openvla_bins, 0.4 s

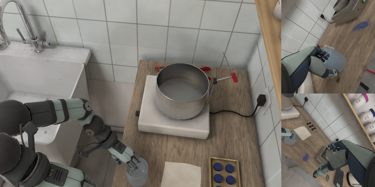R -148 215 584, 1 63 78, 99 11 -10, 81, tips 13 -10 103, 18 89 104, 3 90 105, -11 90 102. L -51 257 918, 13 67 73, -87 -27 41, 47, tips 13 -10 105, 18 -69 105, 3 -70 105, -10 -70 102. Camera 958, -1 -63 -78

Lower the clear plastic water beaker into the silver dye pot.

128 128 128 128 128 128 255 128 128 128 128 128 128 128 128 128 128 128 128 127 128 128 128 128 128 102 128 125 128 128 132 128 128 133 128 128 133 128
